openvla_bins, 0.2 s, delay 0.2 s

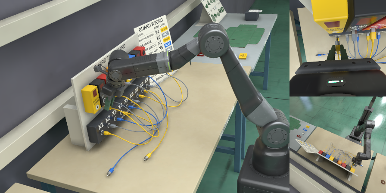R -153 39 1464, -24 78 59, 43 -46 78, 15. Base. Camera 914, -10 -88 -46

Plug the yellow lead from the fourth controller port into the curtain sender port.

128 128 128 128 128 128 1 128 128 128
